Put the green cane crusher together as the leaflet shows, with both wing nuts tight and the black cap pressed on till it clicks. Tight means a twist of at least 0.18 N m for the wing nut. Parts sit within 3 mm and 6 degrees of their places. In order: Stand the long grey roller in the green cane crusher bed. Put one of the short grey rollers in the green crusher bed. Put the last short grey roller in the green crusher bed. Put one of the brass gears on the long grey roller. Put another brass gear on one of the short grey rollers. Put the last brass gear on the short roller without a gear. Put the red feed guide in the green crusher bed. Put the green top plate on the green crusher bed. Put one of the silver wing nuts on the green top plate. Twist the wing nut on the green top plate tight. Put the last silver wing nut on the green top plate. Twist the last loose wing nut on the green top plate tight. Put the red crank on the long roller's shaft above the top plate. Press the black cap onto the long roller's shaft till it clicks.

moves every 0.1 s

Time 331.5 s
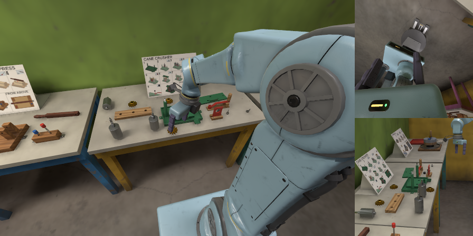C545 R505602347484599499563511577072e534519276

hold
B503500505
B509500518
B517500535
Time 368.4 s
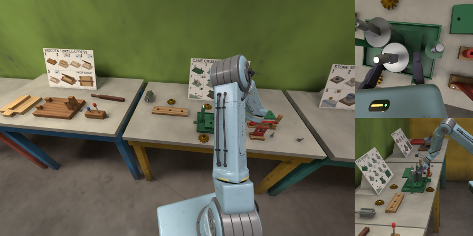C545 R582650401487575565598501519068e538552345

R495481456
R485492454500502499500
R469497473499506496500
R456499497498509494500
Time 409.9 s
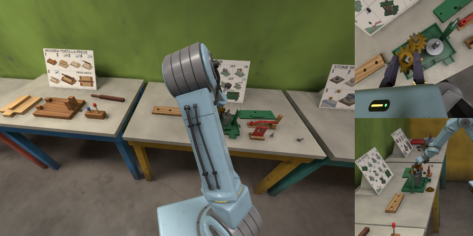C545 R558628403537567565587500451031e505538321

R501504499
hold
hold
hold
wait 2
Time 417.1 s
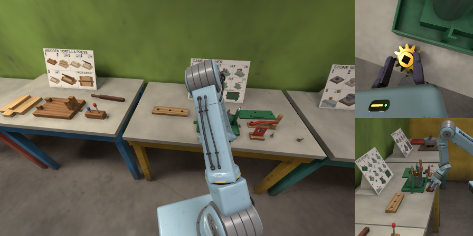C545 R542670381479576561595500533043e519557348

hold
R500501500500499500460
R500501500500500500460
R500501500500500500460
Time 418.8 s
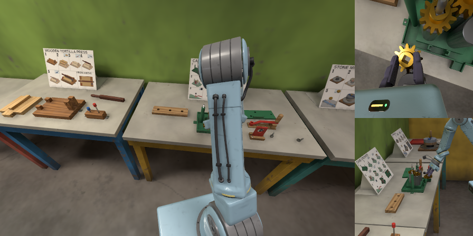C545 R546642385478576561594500535031e524536326

R513453509500499500500
R518455512500498500500
R527471519500495500500
R535489526500492500500
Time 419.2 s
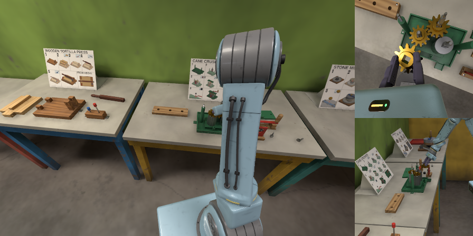C545 R557627392475577559592500540031e531530316

R539499529500491500500
R539499527500492500500
R534498523500495500500
R528499520500497501500
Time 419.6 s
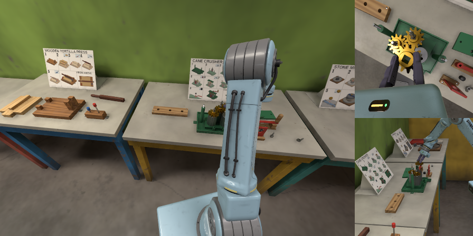C545 R572627403469577556587500549031e539538329

R516504512
R509508506501499500500
R502506502
hold
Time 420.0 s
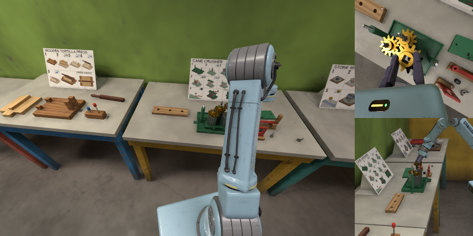C545 R576629405468576556586500550031e543541334

hold
hold
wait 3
R501505498
R501511497e499505506
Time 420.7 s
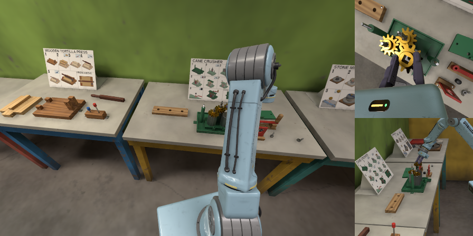C545 R576631405468576556587500550031e543542334

R500514498
R499513499
R500508499
hold
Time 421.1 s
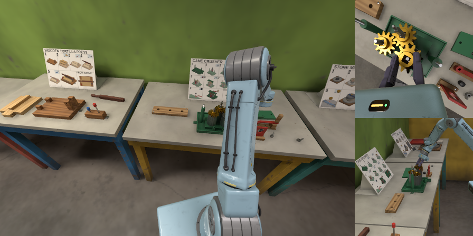C545 R576636404468576556586500550031e543544337

R500499500
hold
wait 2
R500501500
R500503499
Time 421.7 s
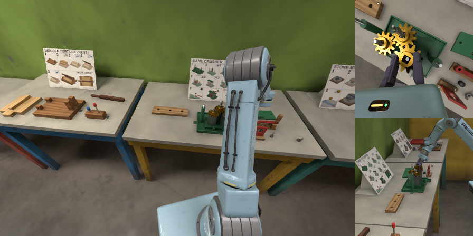C545 R576636405468576556586500550031e543544337

R500505499
R500506499
R501506500
R501506499
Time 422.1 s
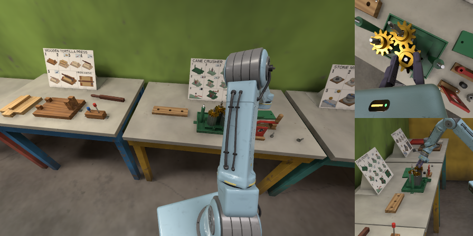C545 R576639404468576556586500550031e544546338

R500505499
R500506499
R500506499
R500505499
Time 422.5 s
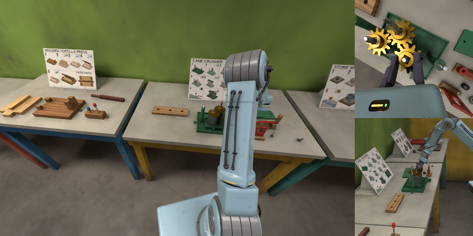C545 R576642404468576556586500550031e544547340

R500505499
R501505499
R501505499
R501504499
hold
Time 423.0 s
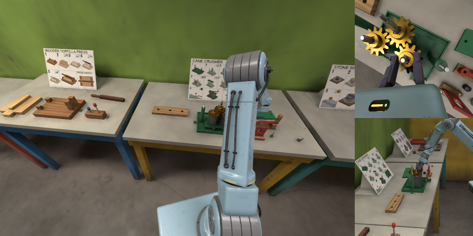C545 R576643405467576556587500550031e545548341

hold
R500500499
hold
R500500499500500500500
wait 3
R500500499499500500514
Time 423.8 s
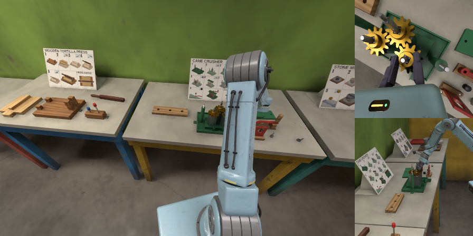C545 R576643404468576556587500550031e545548341

R500500499499500500511
hold
hold
hold
hold
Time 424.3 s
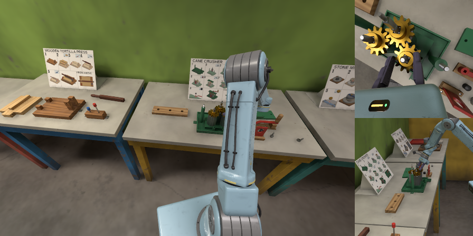C545 R576643404468576556587500550042e545548341

R504491498
R509482496500501500521
R518476489502504500500
R525477484503507500530
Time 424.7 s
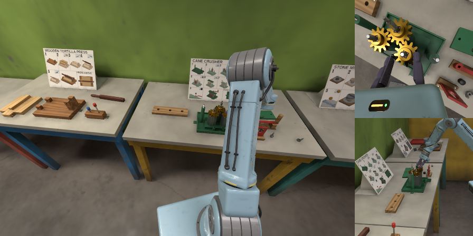C545 R580636402469576557588500548049e546544336

R527489483503508501500
R524502487503509501500
R524508489503510500500
R524507488503509500500
